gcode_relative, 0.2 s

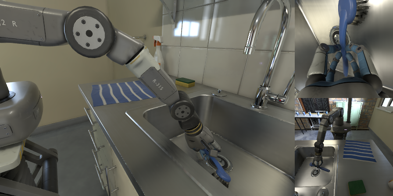R 577 -231 789, 49 -18 -85, -32 88 -37, 19, tips 0 -16 121, 13 0 122, 0 16 121, -15 0 124. Camera 198 -447 1150, 49 79 -38, 85 -53 0

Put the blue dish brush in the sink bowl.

G91 G1 X-0.5 Y-0.5 Z-1.3 A0.0 B0.0 C0.0 S4.5
